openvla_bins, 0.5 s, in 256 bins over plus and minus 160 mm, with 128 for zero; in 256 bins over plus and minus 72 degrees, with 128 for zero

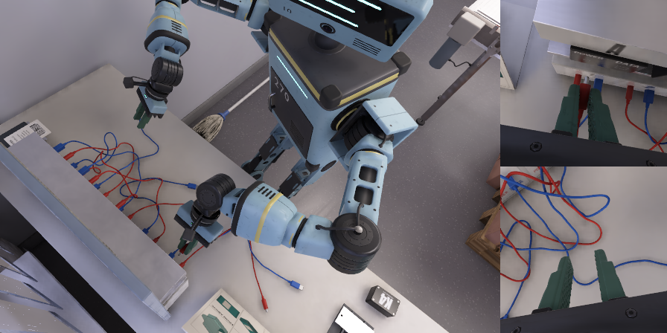R -359 -149 1019, -58 59 56, -46 -80 38, 27. L -169 211 822, -44 74 51, -77 -61 21, 12. Base. Camera 1008, 15 -49 -86

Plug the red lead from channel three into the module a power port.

128 128 128 128 128 128 62 125 135 122 127 127 128 0 128 128 128
